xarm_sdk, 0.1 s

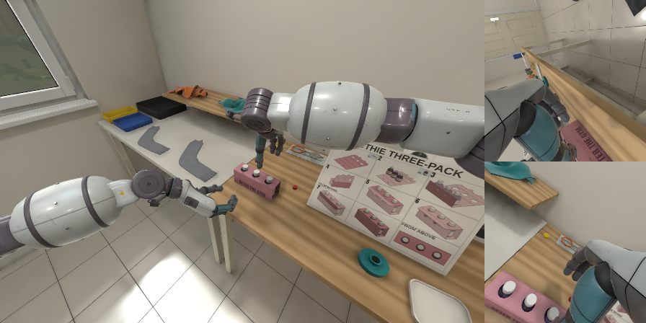R 776 -1 188, -1 0 -100, 88 -48 0, 86, tips 21 5 153, 30 111 155, 6 111 154. L 646 141 95, 79 -46 -40, 58 78 24, 41, tips 21 -27 153, 30 -89 155, 5 -88 154. Base. Head 9 38. Camera 234 13 581, 78 12 -61, 15 -99 0
right.set_servo_cartesian([776.4, -1.0, 188.1, -179.8, 0.2, 61.2])
right.set_gripper_position(615)
right.move_thumb(21.2, 4.8, 153.2)
right.move_index(30.3, 111.4, 154.7)
right.move_middle(5.6, 111.3, 154.4)
left.set_servo_cartesian([646.2, 141.4, 94.6, 149.9, 62.1, 116.5])
left.set_gripper_position(294)
left.move_thumb(21.1, -27.2, 153.4)
left.move_index(29.6, -89.0, 154.5)
left.move_middle(5.5, -88.4, 154.4)
base.move(0.0, 0.0, 0.0)
head.move(8.7, 37.9)

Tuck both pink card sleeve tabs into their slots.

finish()
